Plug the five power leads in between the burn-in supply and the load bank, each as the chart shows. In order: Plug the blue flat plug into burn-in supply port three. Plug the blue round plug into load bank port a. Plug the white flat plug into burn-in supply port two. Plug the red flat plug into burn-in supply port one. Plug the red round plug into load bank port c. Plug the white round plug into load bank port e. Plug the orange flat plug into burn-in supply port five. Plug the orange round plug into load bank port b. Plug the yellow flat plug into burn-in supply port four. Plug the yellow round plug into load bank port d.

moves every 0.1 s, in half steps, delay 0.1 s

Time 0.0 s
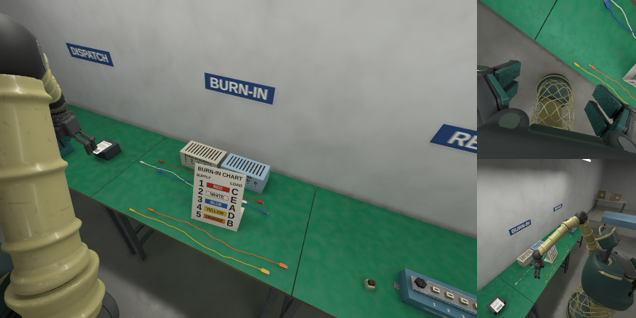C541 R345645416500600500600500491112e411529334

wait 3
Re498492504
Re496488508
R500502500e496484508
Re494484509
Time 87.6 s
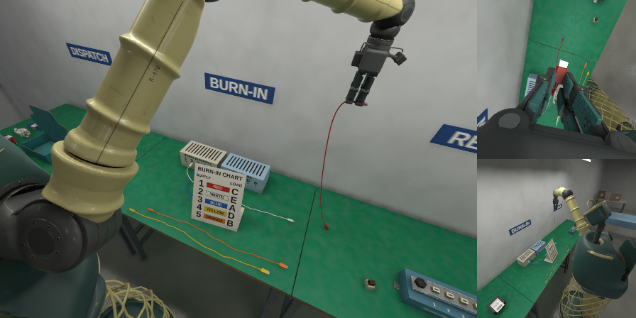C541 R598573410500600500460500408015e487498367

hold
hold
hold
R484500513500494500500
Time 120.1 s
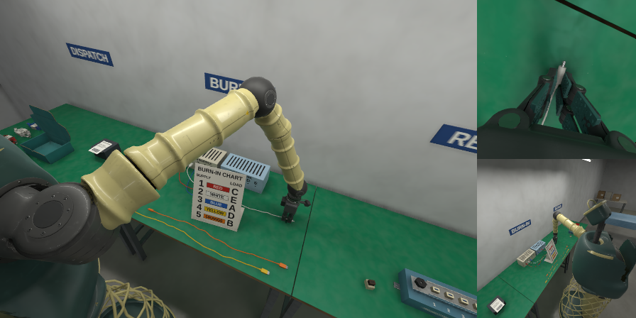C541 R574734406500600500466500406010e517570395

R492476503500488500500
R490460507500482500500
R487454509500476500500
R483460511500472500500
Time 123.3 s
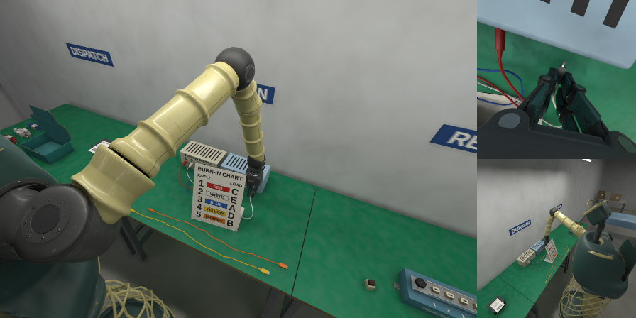C541 R529724437500600500592500460010e500554403

R499498506
R501496512
R502496513499500498500
R502498511
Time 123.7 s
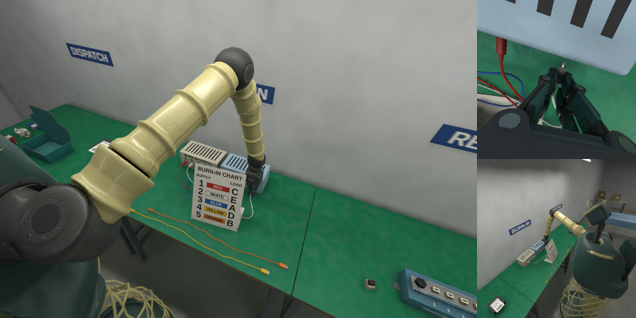C541 R530723439500600500592500460010e499554404

R499498506
hold
hold
hold
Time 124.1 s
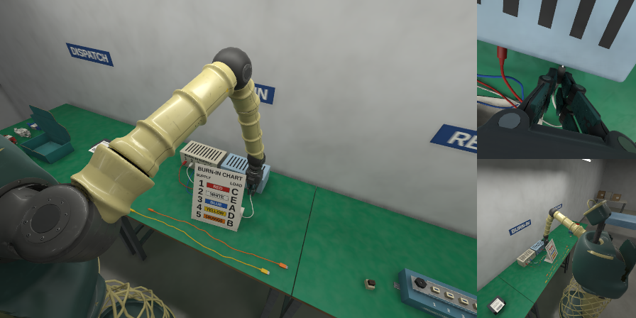C541 R530723440500600500592500460010e498555405

hold
R501498502
R504496502
R503496505
R503498508
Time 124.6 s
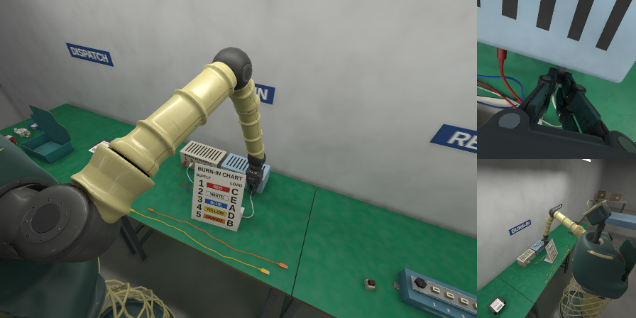C541 R530723440500600500592500460010e499555405

R500498507
R500498507
R501498509
R502496511
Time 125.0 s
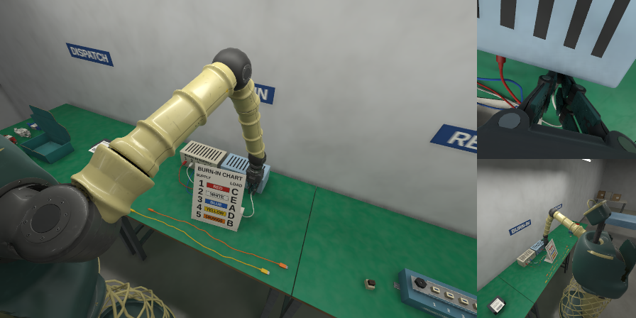C541 R531723441500600499592499460010e498555405

R503496512
R503498512
R504498514
R506496516
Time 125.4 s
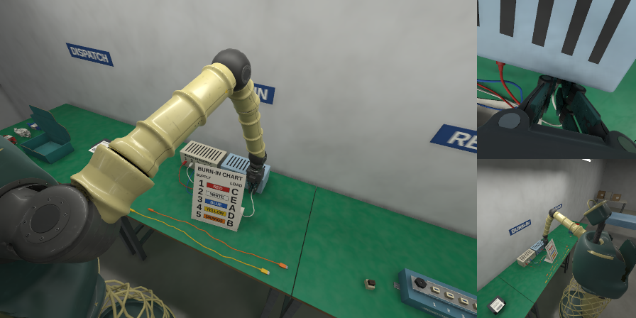C541 R531723442500600499592499460010e498556406

R506496516
R504496514
R504496514
hold
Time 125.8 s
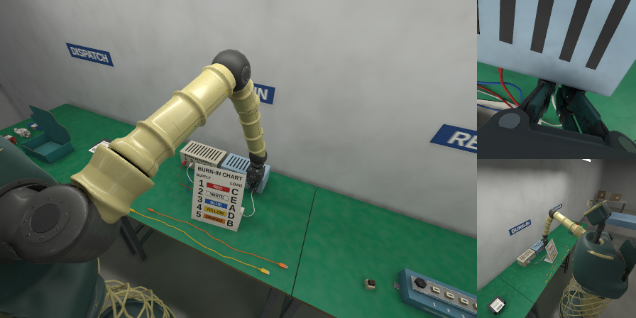C541 R532723443500600498592500460010e498557406

hold
R503496508
R499496503
R497496499
R496496498
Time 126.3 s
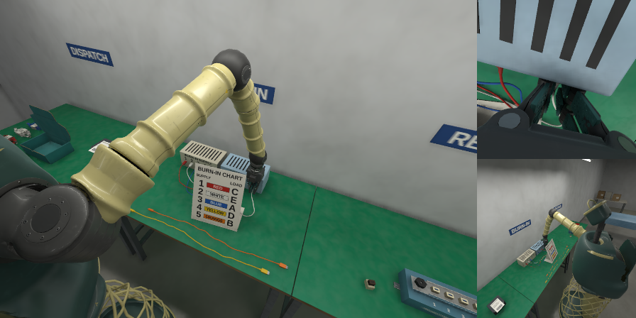C541 R531723443500600499592499460010e498556406

hold
hold
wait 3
R497496499502500499514
R497498499502500499512
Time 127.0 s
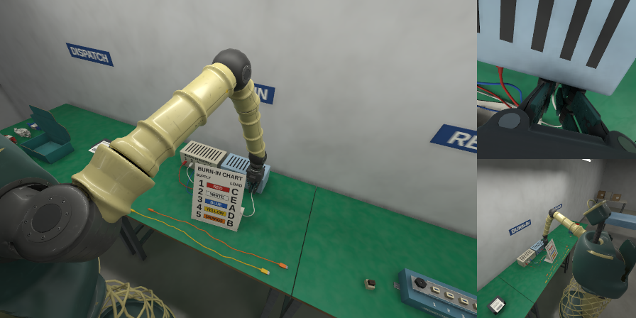C541 R531723443501600500592499460013e498556406

hold
hold
hold
hold
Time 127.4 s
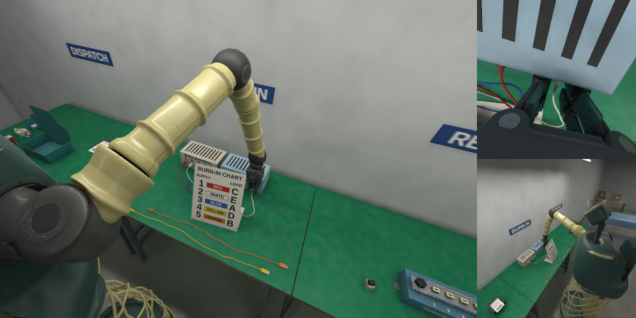C541 R531723443501600500592499460023e498556405

hold
R498482494
R501462487499500503500
R509444475499502503500
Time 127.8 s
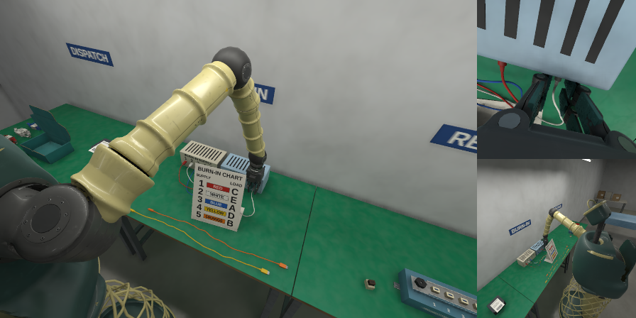C541 R531719442500600500592500460023e498552404

R521438462500506500500
R537448454500516500500
R551462450498528501500
R559476451498534501500e519484475
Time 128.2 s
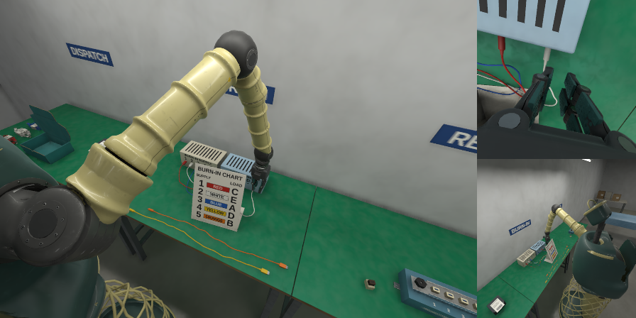C541 R539708432500600500586500449023e503542396

R557482455500534500500
R552486456500534500500
R549488455499534498500
R547492455497534499500
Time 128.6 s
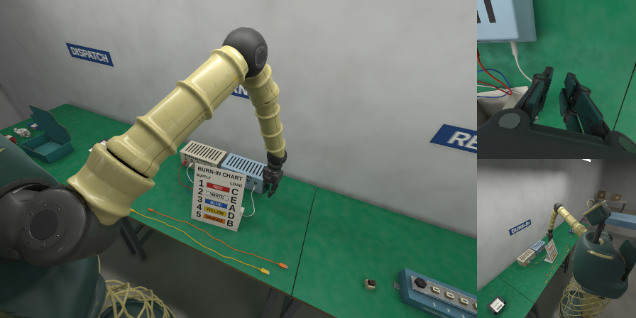C541 R551705422500600501570501429023e507540391

R543494452498534501500
R538498449500534500500
R535498444499534498500
R525498440499534498500
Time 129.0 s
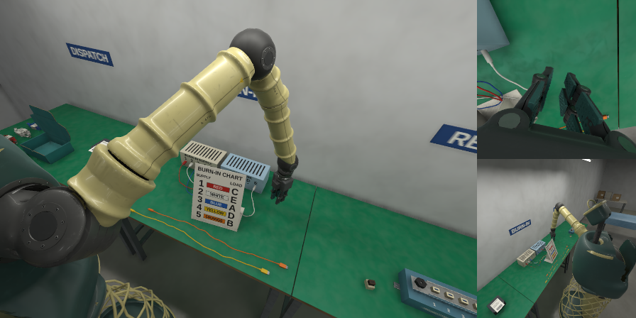C541 R560705411499600500549500413023e511540386

R519500435500534500500
R515504428500534500500
R513508422500534500500
R509508415499534498500
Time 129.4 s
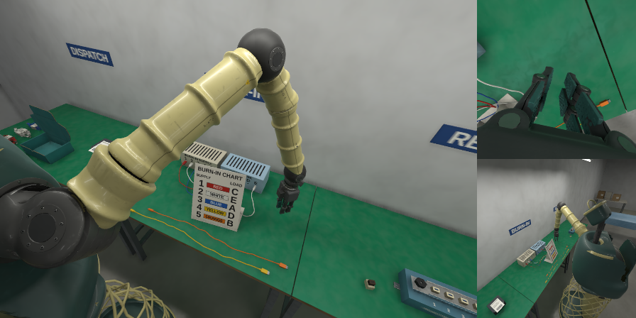C541 R564706396500600500525500403023e517538379

R500506409499534498500
R495506410500534500500
R492508412500534500500
R487516415498534501500
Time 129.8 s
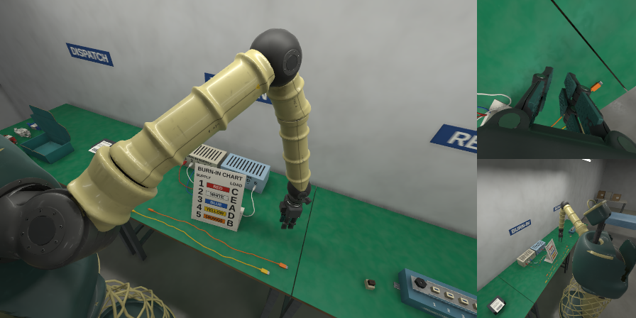C541 R564708376500600501499501400023e524537369

R480526420498532501500
R477538422499532498500
R474548421499532498500
R474550428500528500500
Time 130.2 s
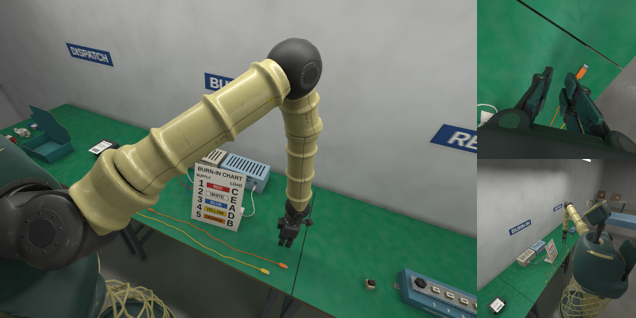C541 R559716359500600500475500403023e533541357

R477546443500522500500
R483536461500516500500
R489524476500510500500
R492510488
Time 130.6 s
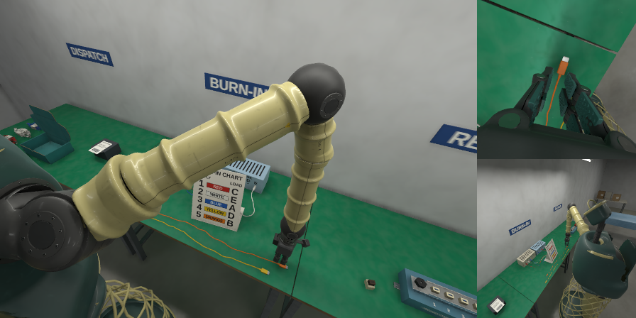C541 R556724350500600500463500407023e541547347

R494500494500502500500
hold
R496498501
R497502502
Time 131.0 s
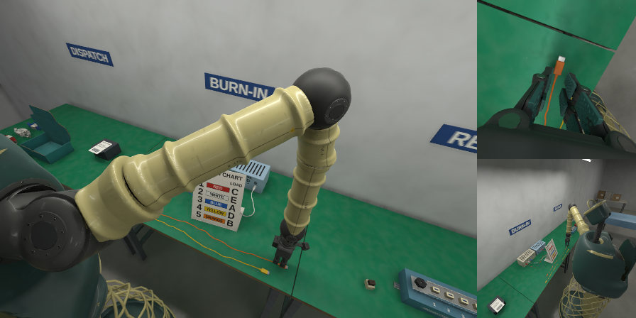C541 R556725349500600500462500408023e541547346

R498518501499500498500
R500534500
R500536500
R502528499
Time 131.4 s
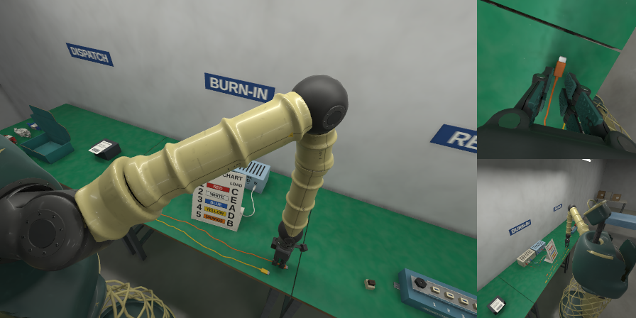C541 R555730349500600500462500408023e543553347

R502516499
hold
hold
hold
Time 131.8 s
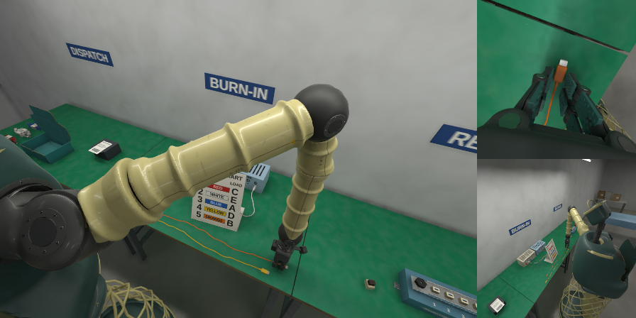C541 R556733349500600500462500408023e544555347

hold
hold
R494496499
R493496500
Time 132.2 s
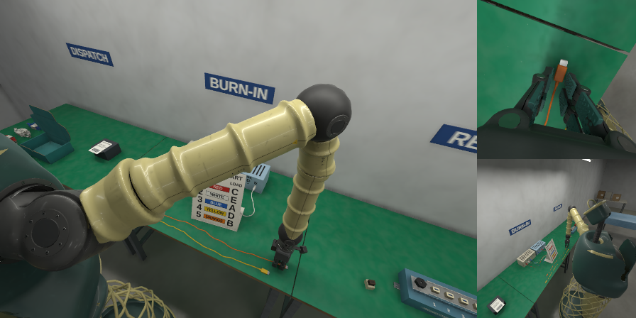C541 R556732349500600500462500408023e544554346

hold
hold
hold
hold
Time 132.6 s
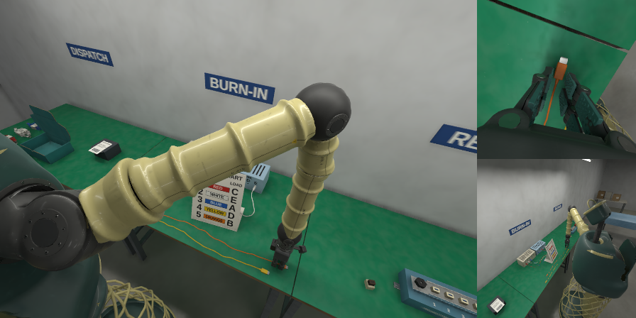C541 R555732349500600500462500408023e544554347

R500504500
R500508500
R502510499
R502508499
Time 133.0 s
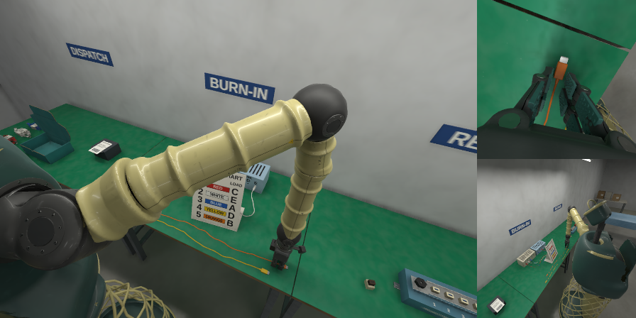C541 R555733349500600500462500408023e544556347

R500504500
R497502499
R497502499
R497498499
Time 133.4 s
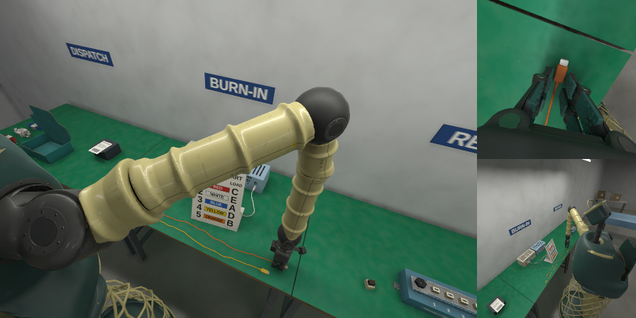C541 R555734349500600500462500408023e545556346

hold
hold
hold
hold
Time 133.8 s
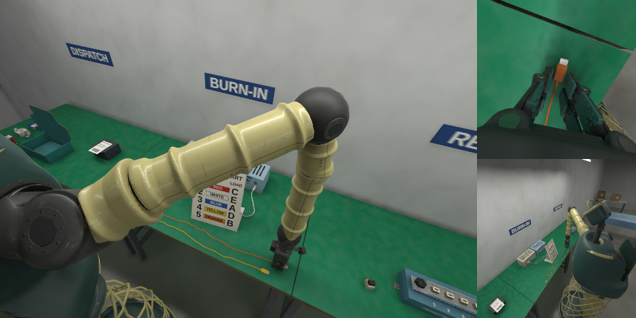C541 R555734349500600500462500408023e545556346

hold
R500498500500500500477
hold
hold
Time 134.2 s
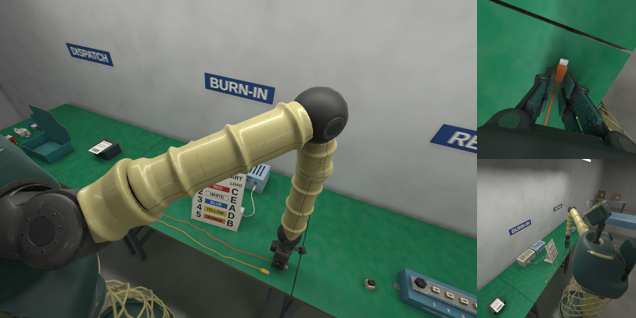C541 R555734349500600500462500408015e545556347

hold
hold
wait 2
R500500500
hold
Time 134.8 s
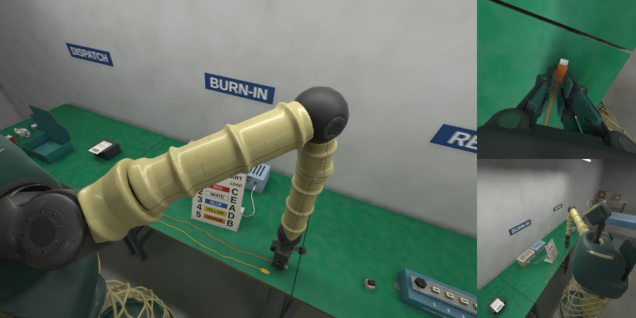C541 R555734349500600500462500408015e545556347

hold
R499480503
R496458508
R487434513500498500500
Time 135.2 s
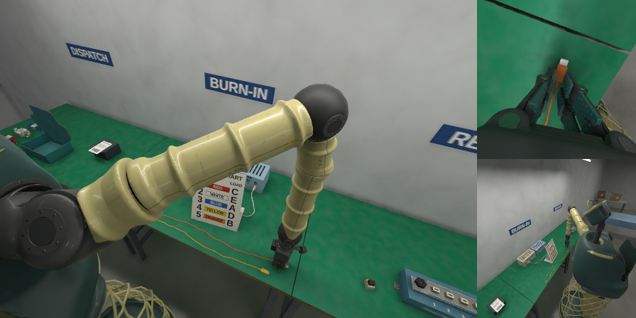C541 R556730350500600500462500408015e543552347

R478418517500494500500
R463410524499492498500
R447410533497488499500
R432418543498484501500
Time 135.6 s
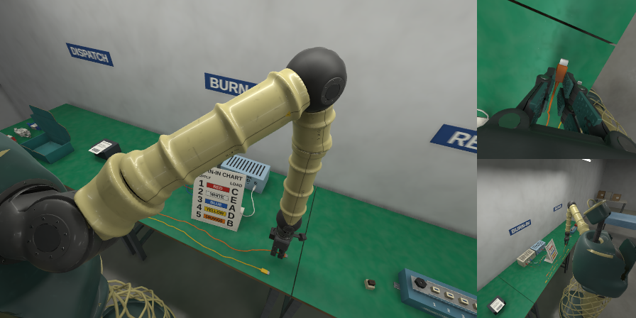C541 R550712355501600500467500406015e532534352

R423428546498482501500
R417436548500480500500
R413444550500480500500
R411454550500480500500
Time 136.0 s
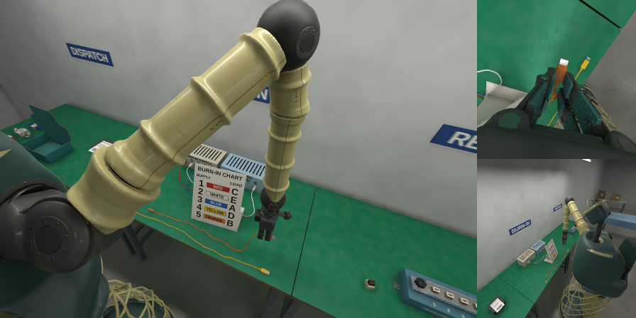C541 R532698365501600500481500402015e517520361

R408466549499480503500
R407476545499482503500
R408484542499482503500
R406486543501484502500
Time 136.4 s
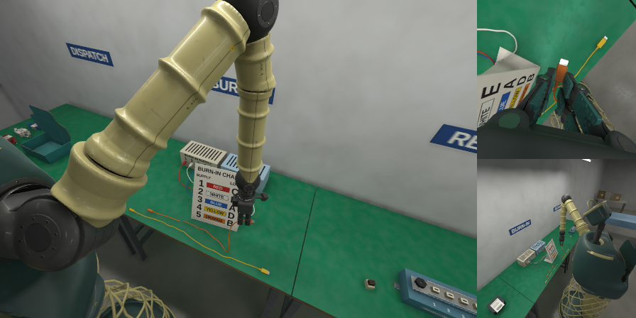C541 R511692375501600499495499400015e504514371

R402484548501484502500
R398482549501486502500
R396482550500486500500
R397486544500486500500
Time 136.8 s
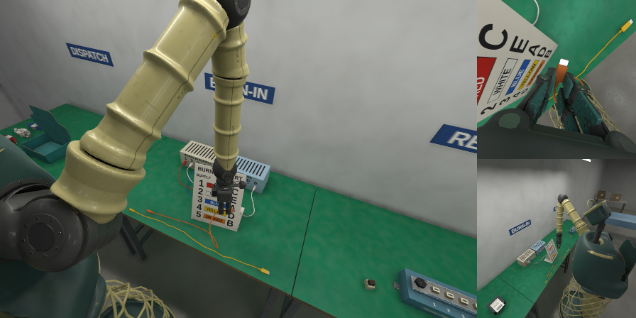C541 R490688386501600499506499400015e488510381

R399492540501486502500
R403494542502488503500
R406496546501488502500
R401498549501486502500
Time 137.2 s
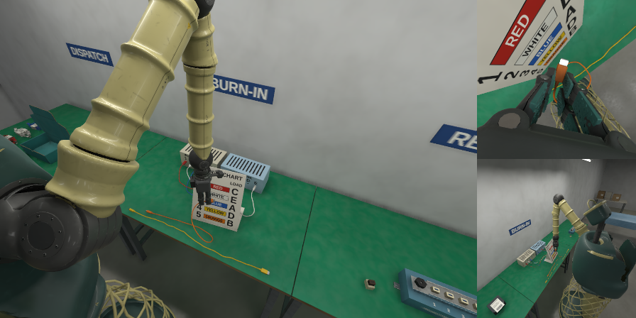C541 R469687395501600500516499401015e470509391

R398498549501484502500
R399500547501484502500
R403500550501484502500
R404500551501482502500
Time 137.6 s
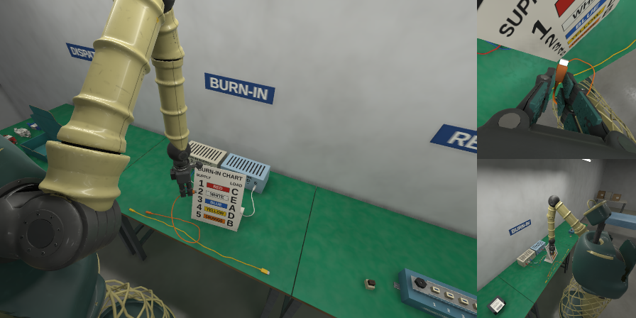C541 R447687406501600500528499404015e446509399

R404502551501482502500
R407508555500482500500
R411514561500482500500
R416518565501482502500
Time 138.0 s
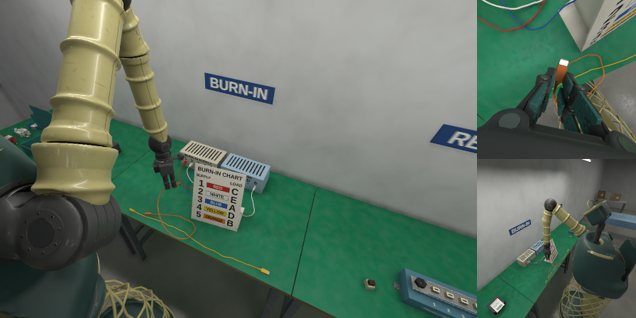C541 R427689418501600499541499409015e418512402

R422522571501480502500
R439530574501474502500
R460536577501470502500e446550524
R497540579501468502500e489552534
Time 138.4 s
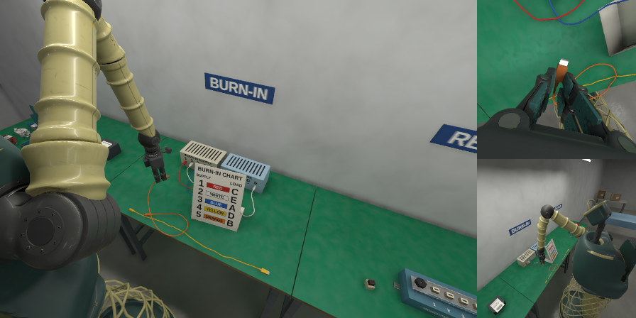C541 R413695433501600499557499418015e400521406

R534544581501466502500
R557544582501468502500
R564542582502470499500
R568540577502470499500
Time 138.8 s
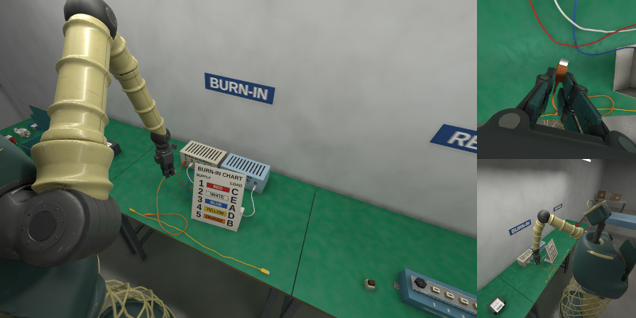C541 R423705451500600499575499434015e407533415

R570542566502472499500
R584544550502476499500
R597544534503478501500
R604540520503480501500
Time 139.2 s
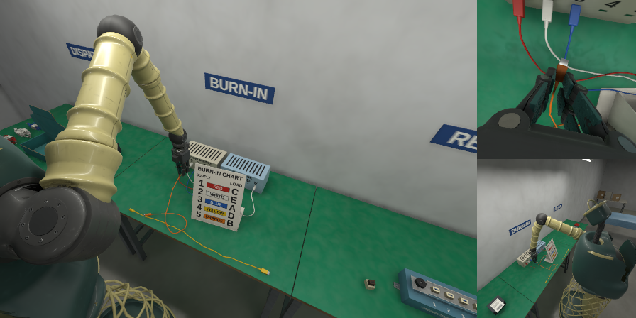C541 R440714463500600499587500450015e423545422

R606534511502484499500
R593528503502488499500
R574522496502492499500
R556516494502494499500
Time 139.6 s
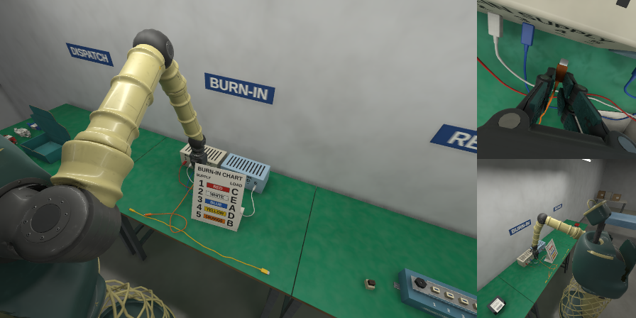C541 R460721464500600500591500458015e441551424

R539512493
R519506497
R506502498
hold
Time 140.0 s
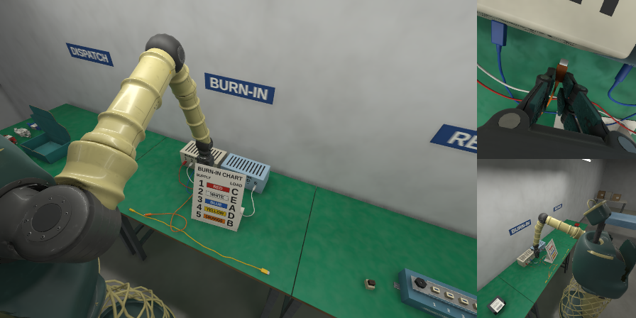C541 R465723463500600500592500460015e446553424

hold
hold
hold
hold
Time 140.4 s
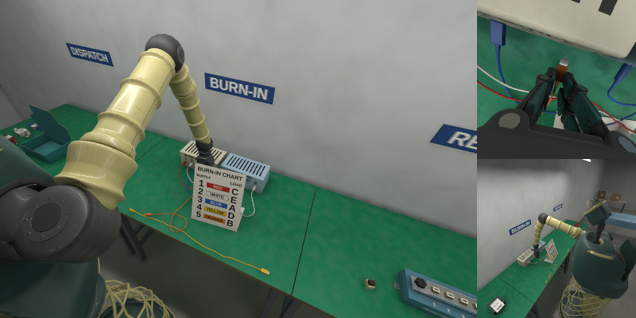C541 R466723463500600500592500460015e446553424

hold
hold
hold
R500500500
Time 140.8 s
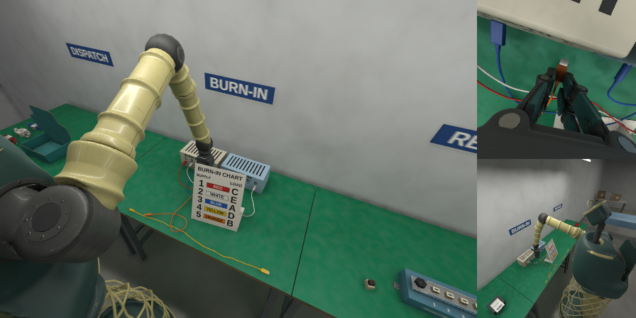C541 R465723463500600500592500460015e446553424

R499500506
R498500516
R497500521
R498500523
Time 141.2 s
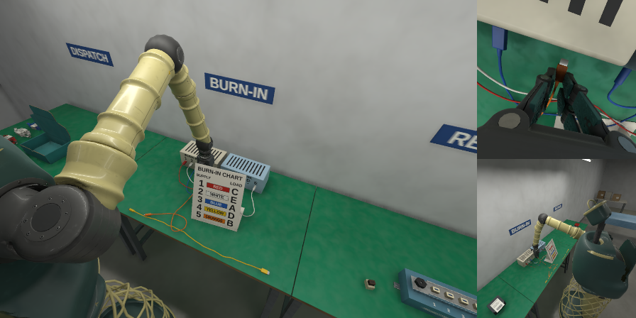C541 R465723466500600500592500460015e445554425

R500500514
hold
hold
hold
